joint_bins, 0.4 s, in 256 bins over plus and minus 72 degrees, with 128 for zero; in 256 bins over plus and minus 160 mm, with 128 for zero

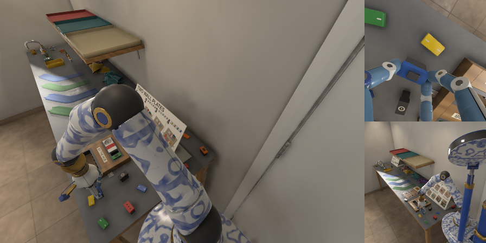R joints -7 35 26 108 -22 42 47, 456 204 64, 1 0 -100, 100 -2 1, 31, tips 0 -48 147, 8 7 147, -9 7 147. Torso joints 475. Base. Head -39 45. Camera 3 100 742, 55 -44 -70, -63 -78 0

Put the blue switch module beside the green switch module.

131 125 124 123 136 132 138 29 128 128 128 128 128 128 128 128 128 128 128 128 128 128 128
